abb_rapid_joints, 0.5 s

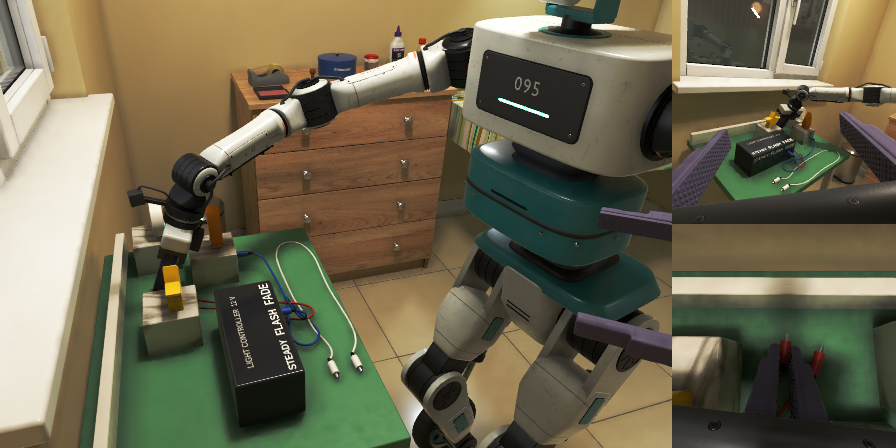R joints 69 32 -80 55 -116 59 46, 683 -306 757, 38 -4 -92, -31 -95 -9, 11. L joints -13 30 55 126 -57 87 -24, 335 292 1081, 53 -85 -7, -79 -51 34, 128. Torso joints 330. Base. Camera 769 523 1366, -43 -75 -50, -87 49 2
T_ROB_R: MoveAbsJ [68.9,32.0,-79.8,54.5,-116.2,59.2,46.1], vmax, fine, tool0;
T_ROB_R: g_MoveTo 10.9;
T_ROB_L: MoveAbsJ [-13.4,29.7,54.8,125.9,-57.2,87.1,-24.5], vmax, fine, tool0;
T_ROB_L: g_MoveTo 128.0;
Set_torso [330.1];
Set_base [0.0,0.0,0.0];

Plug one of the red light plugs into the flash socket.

T_ROB_R: MoveAbsJ [74.5,42.1,-81.3,77.9,-116.4,69.4,57.0], vmax, fine, tool0;
T_ROB_R: g_MoveTo 0.4;
Set_base [-0.1,0.0,0.0];
